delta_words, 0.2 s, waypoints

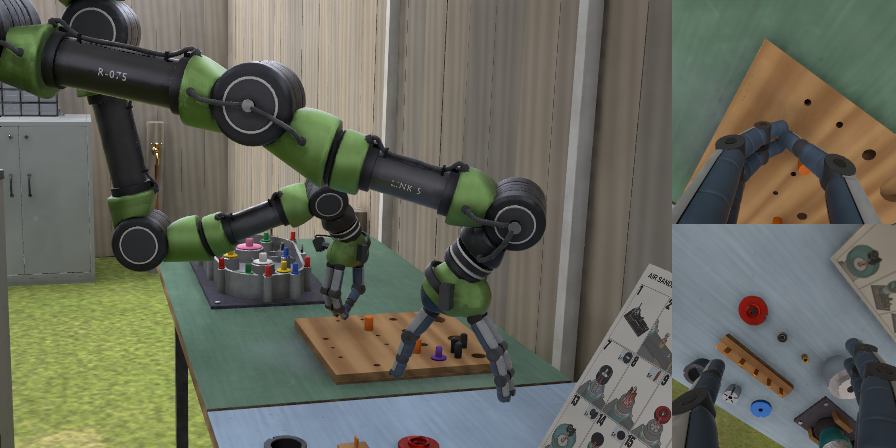R 161 434 1144, 0 100 -1, 90 0 -44, 126, tips 0 -75 146, 12 74 147, -12 74 147. L 26 514 1696, -7 100 -5, 72 8 69, 0, tips 0 4 145, 12 -4 146, -12 -5 146. Base. Camera 567, 1 20 98, 100 -3 0

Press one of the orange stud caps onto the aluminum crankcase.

R right 0 L right 2 up 17 away 1t500496498i500504498m500503498 B500500500
